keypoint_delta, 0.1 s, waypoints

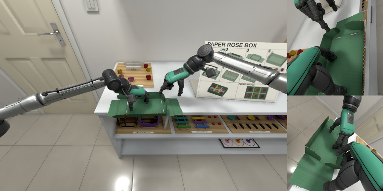R 132 339 390, -4 100 0, -100 -4 0, 55, tips 15 -1 125, 15 94 125, 6 44 74, -10 40 66, -22 39 59. L -25 397 368, -2 100 4, -80 1 -60, 78, tips 15 0 124, 23 -94 125, 6 -93 125, -10 -40 66, -22 -39 59. Base. Head 0 27. Camera 1193, 0 67 74, 100 0 0

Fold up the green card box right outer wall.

R524505488466503501495495498t500513501i501486501m500499498r500500498l500500499 L499506499497501499504499504t500501500i500500500r500500500l500500501 B500500500 E500499
